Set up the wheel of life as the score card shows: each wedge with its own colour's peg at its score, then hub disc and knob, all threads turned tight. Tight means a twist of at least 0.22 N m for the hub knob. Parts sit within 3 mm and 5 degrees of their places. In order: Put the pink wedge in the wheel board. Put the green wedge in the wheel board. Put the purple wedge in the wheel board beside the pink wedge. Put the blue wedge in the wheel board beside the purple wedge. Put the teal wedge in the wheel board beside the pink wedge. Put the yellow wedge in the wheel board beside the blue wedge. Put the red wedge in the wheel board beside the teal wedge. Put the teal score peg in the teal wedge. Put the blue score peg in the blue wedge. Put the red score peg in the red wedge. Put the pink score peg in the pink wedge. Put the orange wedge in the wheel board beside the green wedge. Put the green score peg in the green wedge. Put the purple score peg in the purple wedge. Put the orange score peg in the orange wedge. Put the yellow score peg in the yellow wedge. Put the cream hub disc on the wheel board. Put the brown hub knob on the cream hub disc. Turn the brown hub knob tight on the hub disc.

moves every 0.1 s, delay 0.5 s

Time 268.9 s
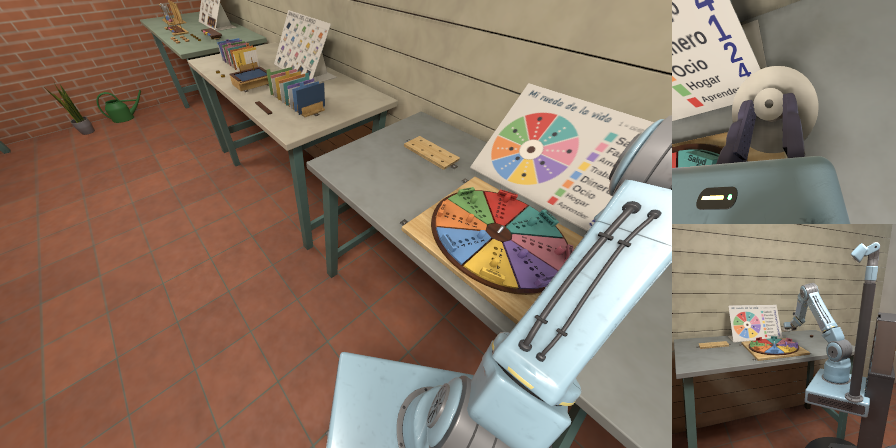C550 R684623347573550547554500416030e594542303

R445501508
R446501511500498500500e464493499
R447501513e466494498
R450502515500499500500
R456504517500498500500
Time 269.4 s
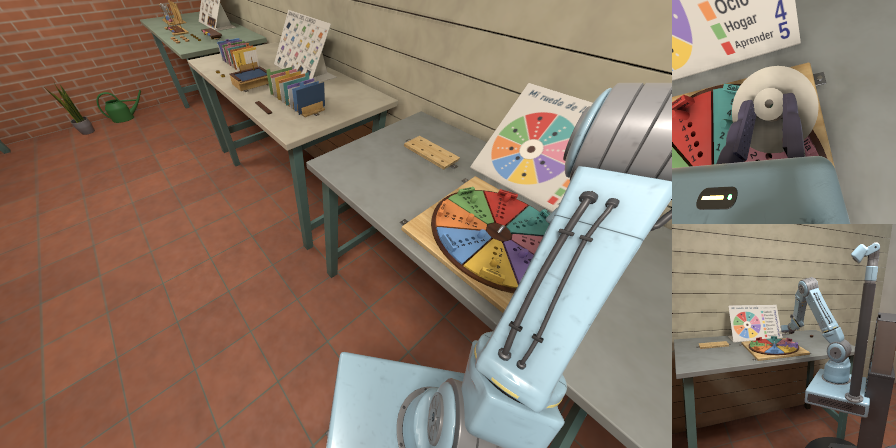C550 R655623347571549550557500418030e574533303

R469510514e474507512
R482514509e480512518
R492511505
hold
hold
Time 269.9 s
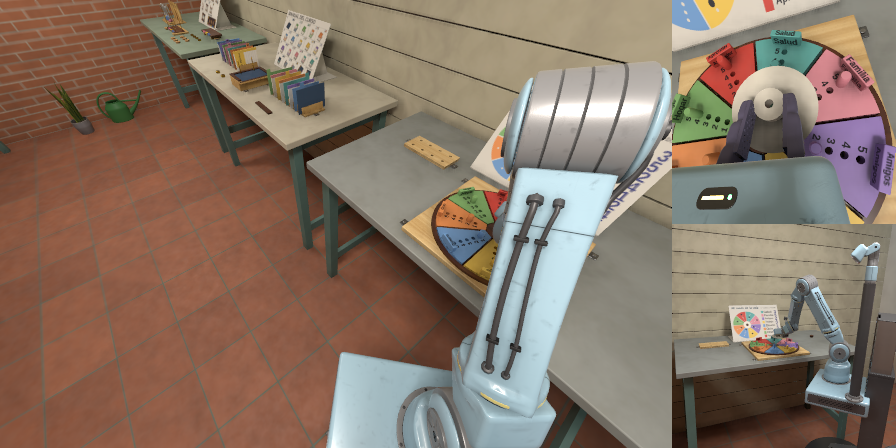C550 R626624354570549552560500420030e554530303

hold
R499503500
R498505501e495505507
R499506501e493507509
R500506500e494507508
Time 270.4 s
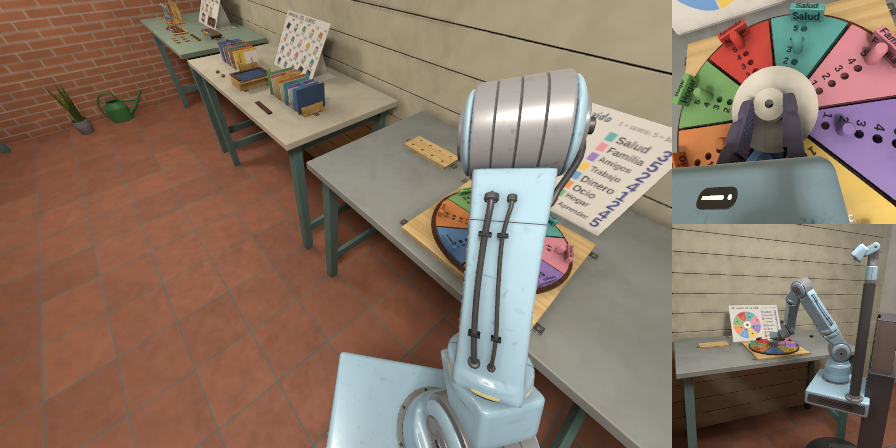C550 R619628358569549553560500420030e546534308

R500506499
R500507500
R500509500
R500510500
R500510500
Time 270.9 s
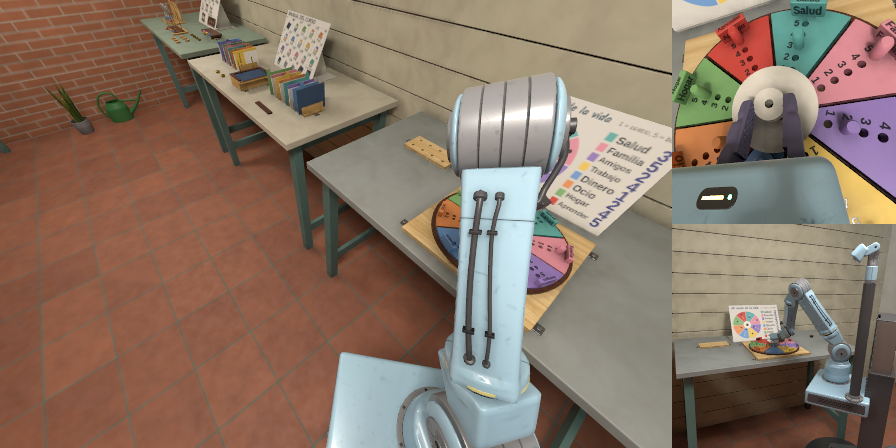C550 R619630358569549553560500420030e544535311

R500508500
R500505500
R500503500
R500502500
hold
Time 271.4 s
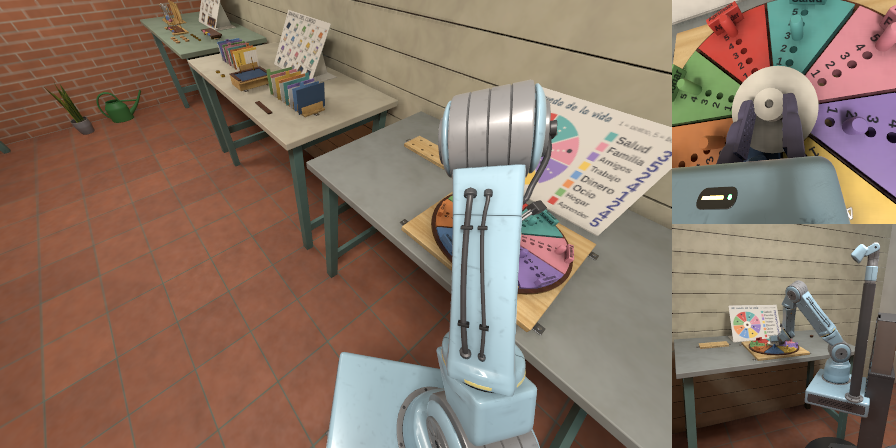C550 R619635358569549553561500420030e544539315

hold
R500500500500500500513
hold
hold
hold
R500492500
